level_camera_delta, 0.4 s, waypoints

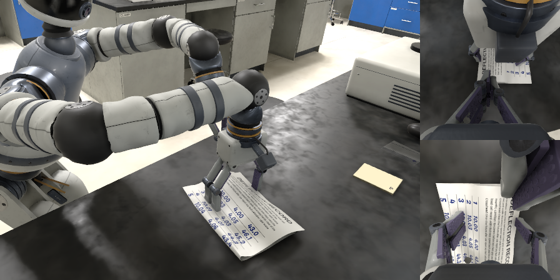R 80 461 533, 0 100 0, 85 0 52, 98. L 62 411 606, 28 85 -44, -85 1 -53, 0. Camera 471, 3 53 85, 100 -6 0

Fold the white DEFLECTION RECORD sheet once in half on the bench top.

R501503500500500499499 L525520478500500500500
